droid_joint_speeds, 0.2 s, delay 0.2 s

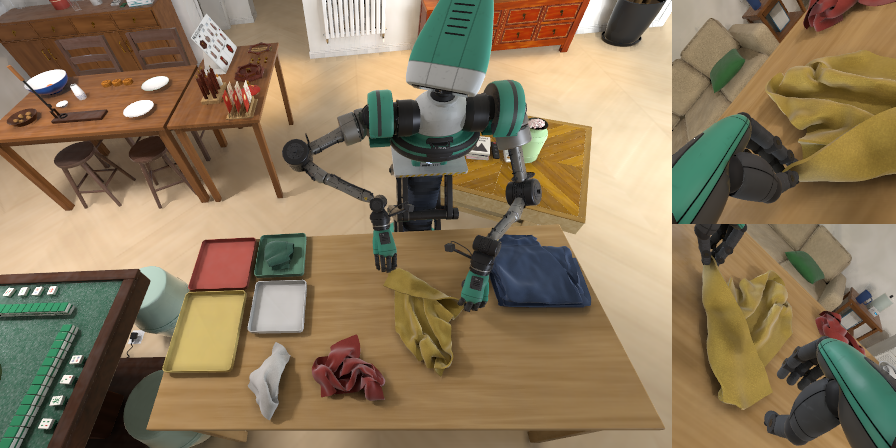R joints 61 74 -84 135 26 -58 70, 406 -190 96, 5 1 -100, 99 14 6, 41, tips 15 19 124, 21 74 126, 4 75 126, -12 75 122, -28 77 109. L joints 38 19 -43 91 22 -69 24, 553 42 62, 0 0 -100, -94 34 0, 0, tips 17 -38 125, 24 -50 126, 4 -51 126, -13 -47 122, -28 -48 110. Torso joints 286. Base. Camera 1011 -276 1108, -61 -8 -79, -1 100 -9

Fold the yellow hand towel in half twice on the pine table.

[-0.06, -0.33, 0.05, -0.36, -0.01, -0.29, 0.34, 0.68, 0.000, 0.003, -0.002, 0.000, -0.001, -0.003, 0.000, -0.009, -0.003, 0.000, 0.000, 0.000, 0.000, 0.000, 0.000, 0.00, 0.00, 0.00, 0.00, 0.00, 0.00, 0.00, 1.00, 0.000, 0.000, 0.000, 0.000, 0.000, 0.000, 0.000, 0.000, 0.000, 0.000, 0.000, 0.000, 0.000, 0.000, 0.000, 0.000, 0.000, 0.000, 0.00]
